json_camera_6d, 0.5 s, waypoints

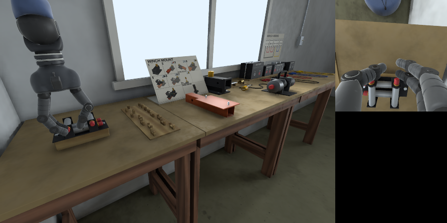R -294 42 464, 5 93 37, -85 24 -46, 22, tips 0 -23 176, 15 21 178, -15 22 178. Camera 311, -5 -93 -37
{"arm": {"position": [-0.294, 0.042, 0.464], "rotation": [0.517, 0.296, -0.803, -0.855, 0.235, -0.463], "gripper": 0.022, "thumb": [0.000, -0.023, 0.176], "index": [0.015, 0.021, 0.178], "middle": [-0.015, 0.022, 0.178]}}

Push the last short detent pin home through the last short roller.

{"arm": {"position": [-0.284, -0.019, 0.412], "rotation": [0.516, 0.294, -0.805, -0.855, 0.237, -0.461], "gripper": 0.089, "thumb": [0.000, -0.057, 0.176], "index": [0.015, 0.056, 0.178], "middle": [-0.015, 0.055, 0.178]}}
